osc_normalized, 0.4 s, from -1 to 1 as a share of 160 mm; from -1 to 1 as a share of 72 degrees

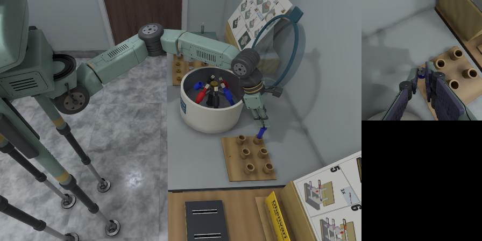R 854 -285 136, 33 -38 -86, -76 -65 0, 13. Base. Camera 373 -624 732, 25 59 -77, 92 -38 1

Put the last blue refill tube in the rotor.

[-0.001, -0.001, 0.056, 0.000, 0.000, 0.000, 0.87, 0.000, 0.000, 0.000]
